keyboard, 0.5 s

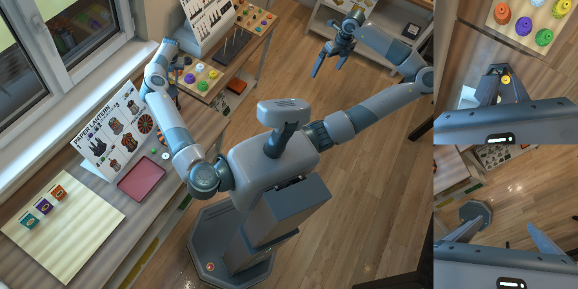R 583 1015 983, 0 100 0, 91 0 42, 128. L -119 1328 1129, -1 100 0, 100 1 2, 35. Base. Camera 1490, 8 87 49, 100 -9 0

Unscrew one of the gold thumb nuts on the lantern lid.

L> a1 r1 e59
